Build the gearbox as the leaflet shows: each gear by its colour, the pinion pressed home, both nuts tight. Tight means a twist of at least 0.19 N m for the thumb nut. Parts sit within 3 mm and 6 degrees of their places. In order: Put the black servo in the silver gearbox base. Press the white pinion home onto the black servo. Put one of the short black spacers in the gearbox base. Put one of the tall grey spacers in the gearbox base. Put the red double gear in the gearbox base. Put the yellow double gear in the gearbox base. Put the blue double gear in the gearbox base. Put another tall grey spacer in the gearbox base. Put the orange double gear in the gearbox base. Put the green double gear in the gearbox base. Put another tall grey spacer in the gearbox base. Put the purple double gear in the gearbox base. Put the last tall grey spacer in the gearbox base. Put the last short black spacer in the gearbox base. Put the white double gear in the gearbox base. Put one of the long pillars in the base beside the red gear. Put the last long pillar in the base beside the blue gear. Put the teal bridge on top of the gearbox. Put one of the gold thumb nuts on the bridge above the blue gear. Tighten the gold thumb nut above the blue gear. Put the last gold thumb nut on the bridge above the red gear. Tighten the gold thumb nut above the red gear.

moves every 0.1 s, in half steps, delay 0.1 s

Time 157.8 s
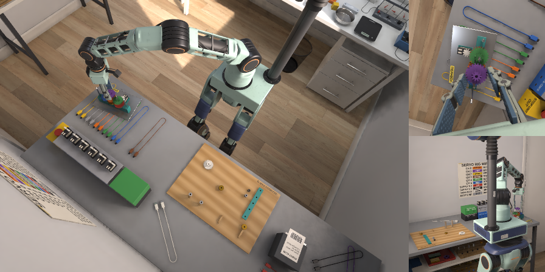C566 R409758415500600499506499400050e489653404

R500526500
R500526500
R500522500
R500516500
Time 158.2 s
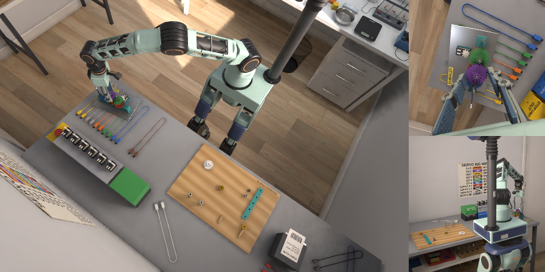C566 R409763415500600499506499400050e488655404

hold
R500502500
hold
hold
R500500500500498500515
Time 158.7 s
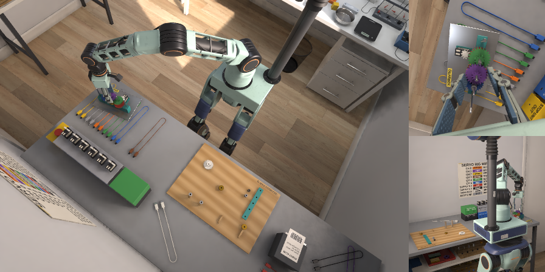C566 R409765415500600499506499400050e487656404

R500500500500498500506
R500500500500500500500
hold
hold
hold
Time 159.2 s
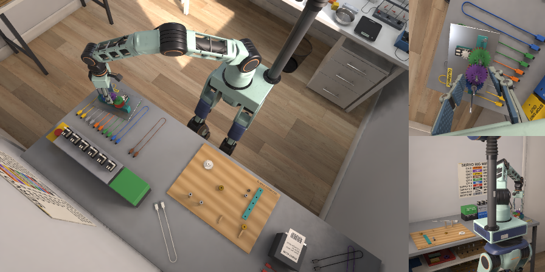C566 R409765415500600499506499400056e487656404

R500486500
R500468500
R505442496
R516428488
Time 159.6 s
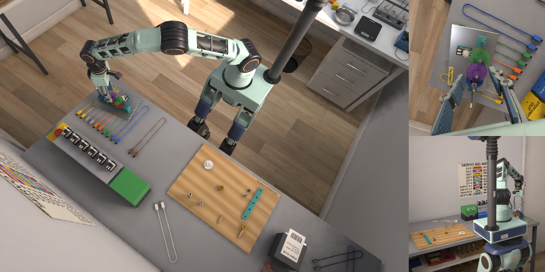C566 R409760415500600499506499400056e488655404

R551448465500498500500
R584482442502496499500e564442459
R597500430502494499500e570446454
R598506431500494500467e570452464
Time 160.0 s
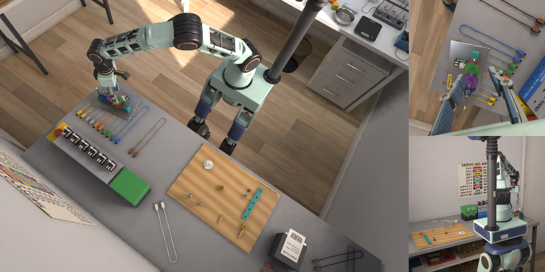C566 R422751406499600499509499400056e499643399

R601508432499494498500
R600510433500494497500
R600510433
R600510433500496497500
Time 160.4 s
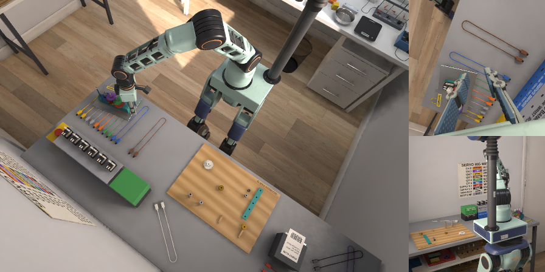C566 R444753391499600499513499401031e514633393

R601512432499494498500
R601514432499494498500
R598514431500494497500
R597512432502494499500
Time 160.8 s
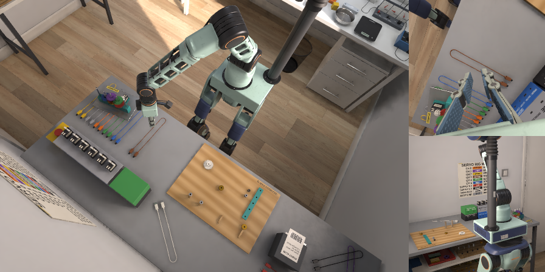C566 R466756375499600499517499401023e528626389

R597512432e556490479
R600512433499496498500e555492480
R597514432499494498500
R597514432499494498500
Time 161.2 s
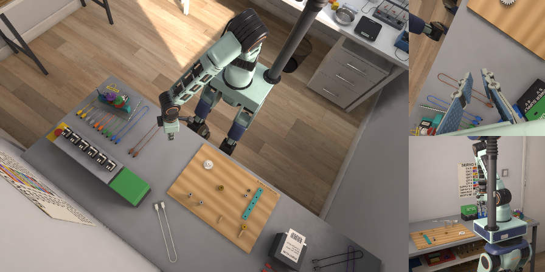C566 R488759360499600499520500402023e541624385

R600514433499494498500
R600514433500494500500
R600514433500496500500
R600514433499496498500
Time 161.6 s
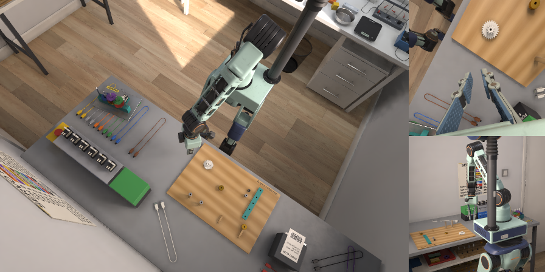C566 R510762345499600500525500403023e552624381

R601516434499494498500
R598516434499494498500
R600518433499494498500
R600518430499494498500e559526472
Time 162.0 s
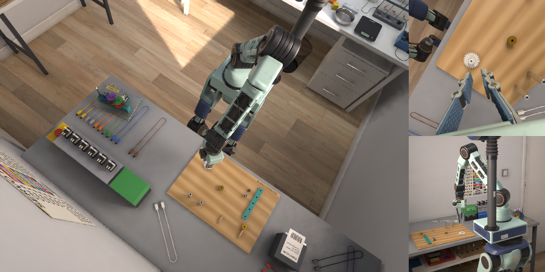C566 R532765331499600499528500404023e563627376

R597518432
R597520432500496500500
R596520435499494498500
R595520436499494498500
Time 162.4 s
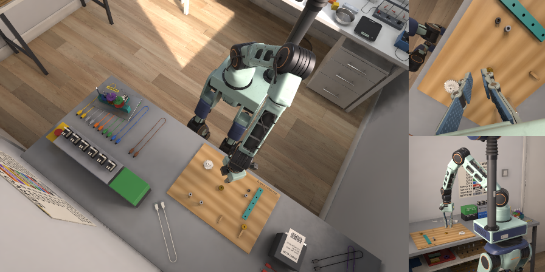C566 R554770316499600500532500405023e577634370

R588520441499496498500
R577522446497496500500
R561522458497496500500
R547520469
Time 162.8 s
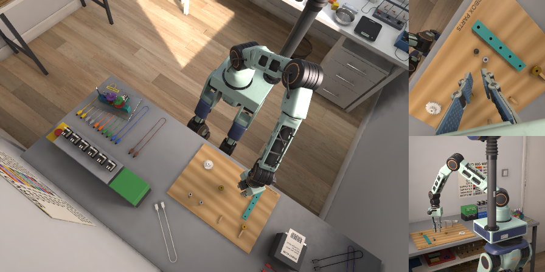C566 R573775303500600500535500406023e586642365

R530518480
R516514488
R506508495
hold
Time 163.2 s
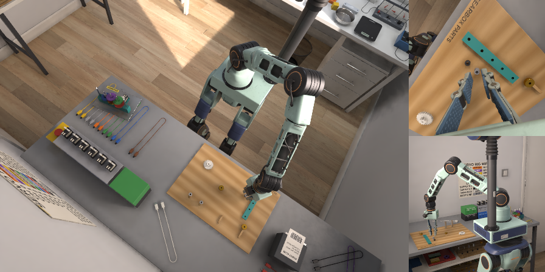C566 R578778299500600499536499407023e590647362

hold
hold
R500510500500490500500
R500518500500484500500
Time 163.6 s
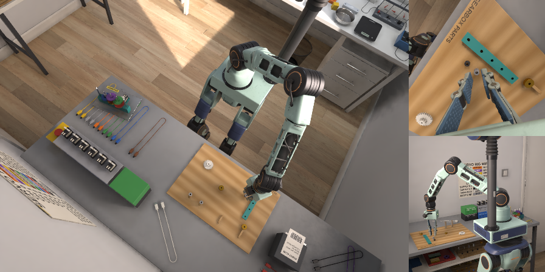C566 R579778299500600499537499407023e590647362

R500520500500488500500
R501518502500494500500
R501514502
R502508499
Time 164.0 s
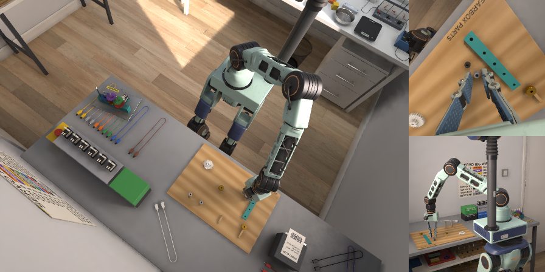C566 R579783300500600499544499410023e589649360

hold
R500500500
R498500501500500500486
hold
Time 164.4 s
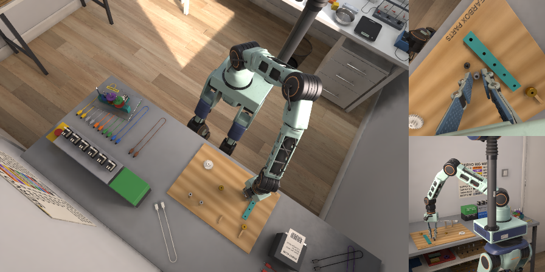C566 R579783299500600499544499410023e589650360

R500500500
hold
hold
hold
R500452500500500500496
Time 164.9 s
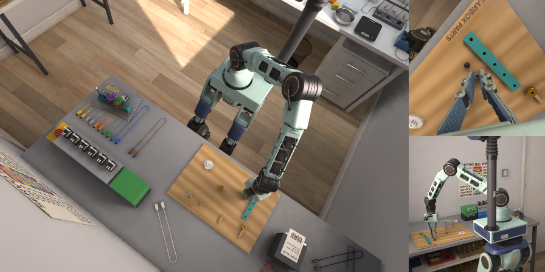C566 R579783299500600499544499410013e589650360

R500414503
R500434503
R501480502
hold
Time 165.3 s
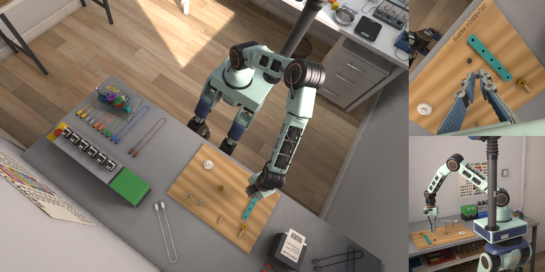C566 R579771300500600499544499410013e589643365

hold
hold
hold
R491488504
